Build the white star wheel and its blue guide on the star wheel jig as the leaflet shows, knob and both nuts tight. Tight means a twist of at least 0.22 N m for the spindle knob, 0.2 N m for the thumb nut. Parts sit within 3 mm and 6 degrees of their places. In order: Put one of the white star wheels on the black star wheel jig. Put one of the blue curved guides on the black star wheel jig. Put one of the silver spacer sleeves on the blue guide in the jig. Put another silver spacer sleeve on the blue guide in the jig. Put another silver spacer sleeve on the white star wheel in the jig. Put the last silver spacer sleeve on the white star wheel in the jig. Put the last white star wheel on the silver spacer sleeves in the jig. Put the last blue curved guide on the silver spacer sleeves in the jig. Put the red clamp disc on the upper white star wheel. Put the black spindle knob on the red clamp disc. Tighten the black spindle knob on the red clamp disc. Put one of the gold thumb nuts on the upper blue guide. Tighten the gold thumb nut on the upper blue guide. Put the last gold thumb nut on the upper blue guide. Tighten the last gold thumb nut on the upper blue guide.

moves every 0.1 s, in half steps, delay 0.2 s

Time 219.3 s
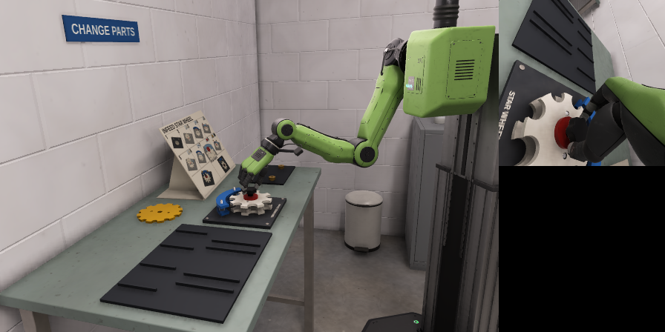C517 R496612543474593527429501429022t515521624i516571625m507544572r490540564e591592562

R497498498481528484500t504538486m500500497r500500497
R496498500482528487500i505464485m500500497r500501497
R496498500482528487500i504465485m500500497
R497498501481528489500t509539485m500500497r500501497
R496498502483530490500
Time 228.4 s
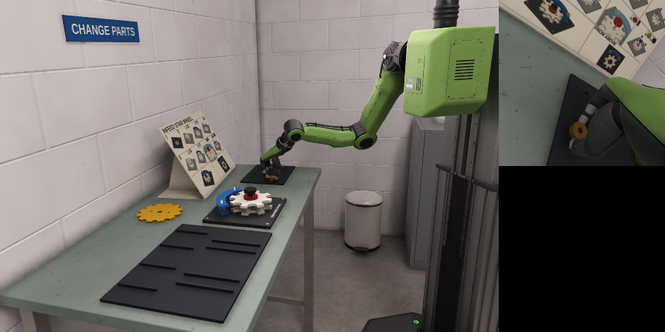C517 R518626615506599509414501552013t515527625i515565626m507543574r490540566e607589616

R500502500t501507497i501491497m500500497r500500497
Rt501510497i502489497
Rm500500497r500500497
Rt501511498m500500497r500500497
R501496498m500500497
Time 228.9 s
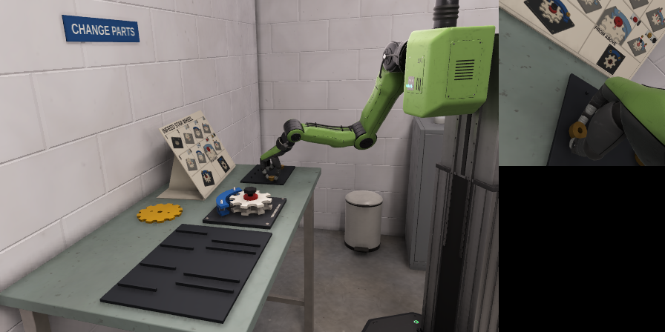C517 R517627615506599509414501552012t515527624i515564625m507544572r490540563e607589616

R501478498502502501500m500500497r500500497
R498456496i501490497m500500497
R486442485503498499500m500500497r500501497
R472438468501490498500
R453450445498480496500m500500497r500501498
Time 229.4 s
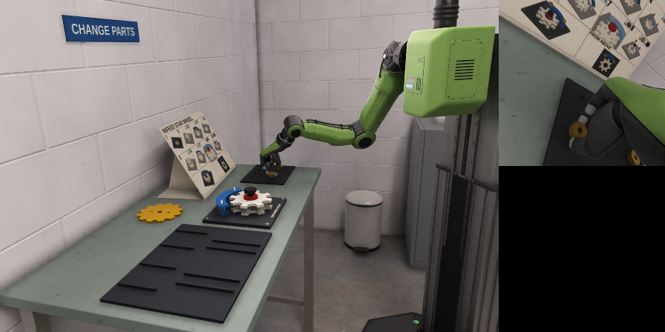C517 R517621614506599510415500552011t515528624i515564625m507544567r490541559e606589616

R440466428497472494500
R434480418496466495500
R434486411497464498500m500501499r500501499
R437492410496464500500
R439494409497462501500
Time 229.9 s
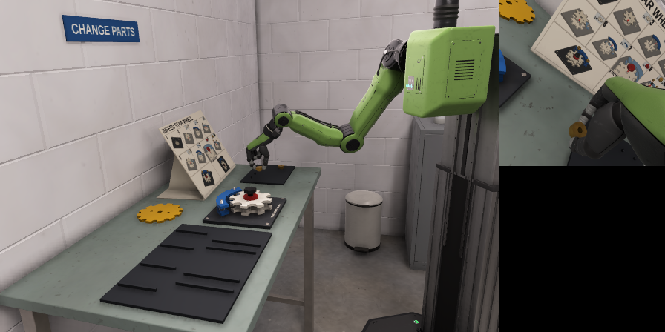C517 R503611598507599509405504532011t516528624i515564625m507544563r490542557e592589604

R444496410498462503500
R447496409500464504500
R452496415500468504500
R459498423500470504500
R469508438500476504500
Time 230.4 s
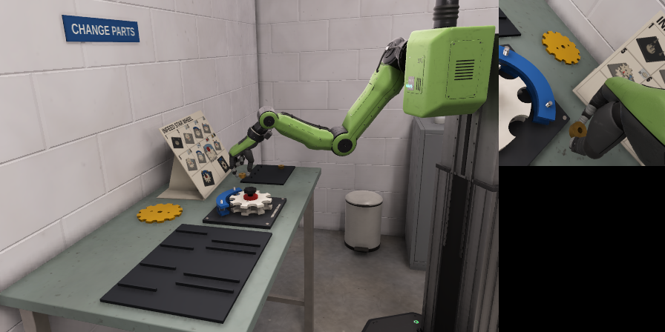C517 R488610575503599510400503499012t516528624i515564625m507545563r490543556e579586585

R479516456500484504500
R491514476501492503500
hold
hold
hold
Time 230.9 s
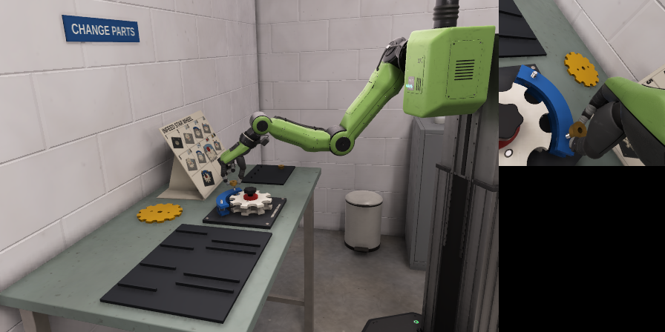C517 R482612563499599510401501483012t516528624i515564625m507545563r490543556e575584576

R501500498500500500500t499510497
R504500498500500496500
R504502498501500494500
R501504498
R501510498
R501510498500500500500
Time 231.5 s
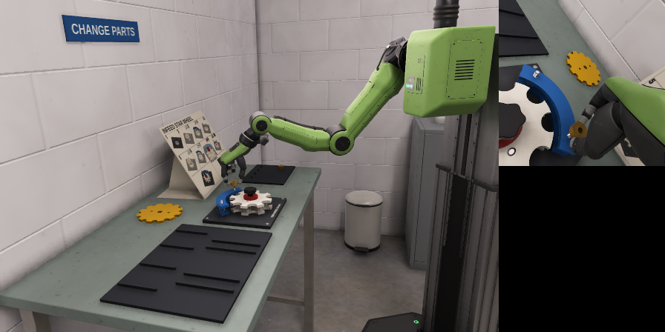C517 R482612563501599511401503483012t515528624i515564625m507545563r490543556e574583575

R503510499
R502510501
R500508500t501508499i502491498
Rt501504500i501494499
Rt501504499i501495499m500500502r500500501
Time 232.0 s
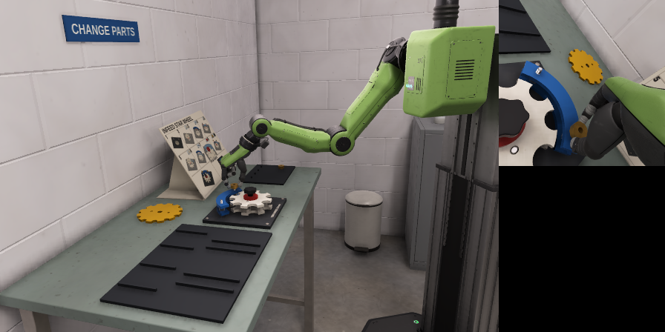C517 R482615563501599511401503483012t514528624i515564625m507545563r490543556e575584575

Rt501505499i501494499
Rt501507498i501493498
Rt500504499i500496499m500500499
Rt500500501i499500500r500500499
R504500500497504501500t500498500i500502500
R511500502492514502500t500497500i500503500
R516500505487522502500t500496500i500503500
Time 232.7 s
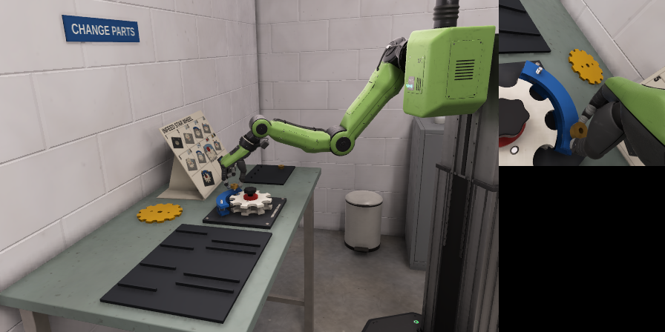C517 R482615563501599510401503483014t514526625i515565625m507545563r490543556e575584575

R518498506485524503500t500493500i500506500m500499503r500499503
R520498514490518501500t501495500i501505499m500500506r500499505
R521500528500510500500m499499507r500498506
R527500529i500498499m499500506r500499506
R533500519i499494499m499500505r500499505
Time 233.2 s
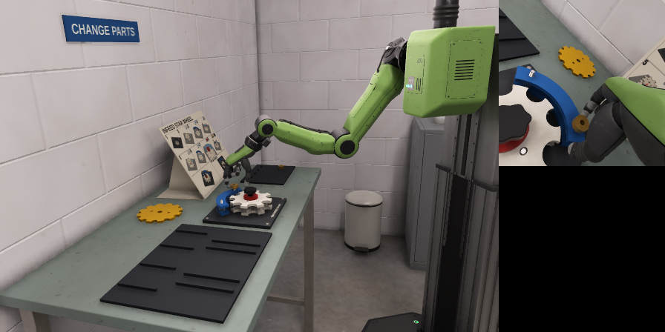C517 R486615564500600500400500499027t514520624i515580626m507544568r490542560e579587577

R536500498i500493500m500500503
R529498478496498500500i501494500m500500502
R515498462493500500500i501495500
R495500453491498499500
R476502461493498500500
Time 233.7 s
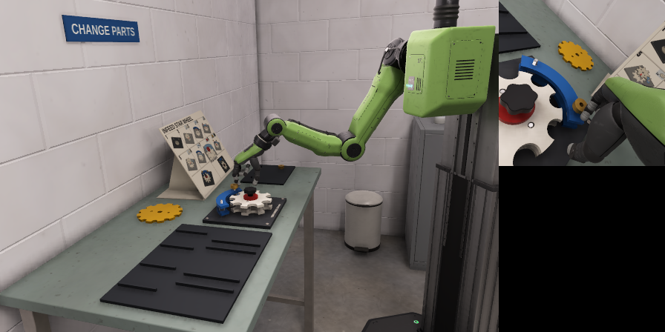C517 R494615564500600499400500500023t515519624i515572625m506543574r490540566e586591579

R464502479i500503501
R461502503500500500500i500503501
R468500523504500500500i499506501
R484500539509500501500i499507501
R501500549510500499500
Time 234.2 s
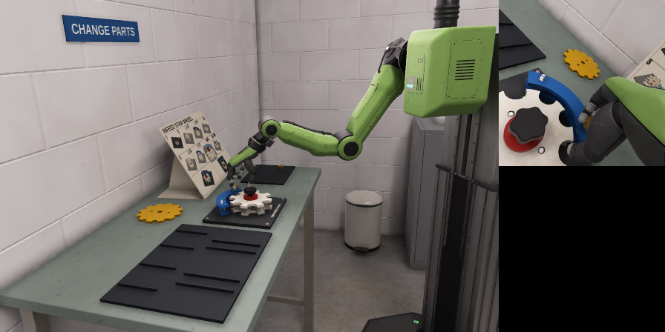C517 R488615560500600497400500499022t515519624i517569625m506543574r490540566e581588575

R522502543507502500500i498500500
R537500524i499496499
R540498498500500500500i499495499
R530496476496500500500i500495499
R511498460491500499500i500496500
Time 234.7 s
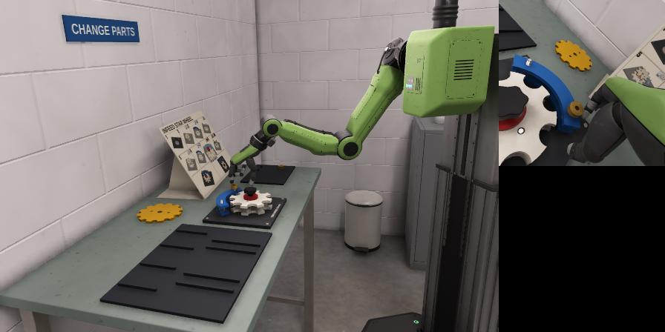C517 R491615568500600502400500500027t515519624i514578626m506544574r490540566e583589580

R493502457491498499500i501497500
R477502464493498500500
R465502480i501503501
R461500503501500498500i500504501
R468500523505500499500i500504501
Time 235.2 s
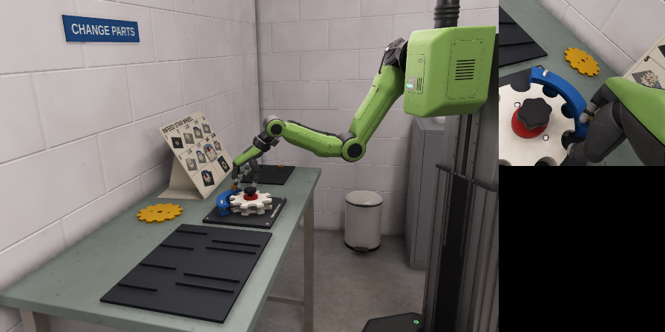C517 R492615559500600496400500499023t515519624i515570625m506543574r490540566e584590576

R484500539509500501500i499505501
R502502548509500501500i498505500
R523504541507502500500
R536502521i499496499
R539500497500500500500i500495499
